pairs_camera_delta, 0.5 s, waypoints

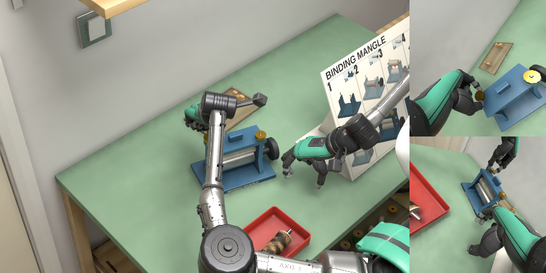R 239 100 1448, -1 72 70, -86 -36 35, 59, tips 15 10 124, 24 84 126, 6 84 125, -10 40 66, -21 39 60. L 11 1 1445, -1 71 70, 29 67 -68, 10, tips 10 -29 124, 21 -64 126, 7 -44 70, -10 -40 63, -22 -40 57. Base. Camera 1967, 1 -71 -70

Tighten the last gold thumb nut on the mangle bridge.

R: position x=+0 y=+0 z=+0 grip=+1 thumb thumb_x=+0 thumb_y=+1 thumb_z=+0 index index_x=+0 index_y=-1 index_z=+0 middle middle_x=+0 middle_y=-1 middle_z=+0 ring ring_x=+0 ring_y=+0 ring_z=+0 little little_x=+0 little_y=+0 little_z=+0 | L: position x=+0 y=+0 z=+0 grip=-10 thumb thumb_x=-11 thumb_y=-5 thumb_z=+0 index index_x=+9 index_y=+5 index_z=+0 middle middle_x=+0 middle_y=+0 middle_z=+0 ring ring_x=+0 ring_y=+0 ring_z=-1 little little_x=+0 little_y=+0 little_z=+0 | base forward=+0 left=+0 turn_left=+0.0
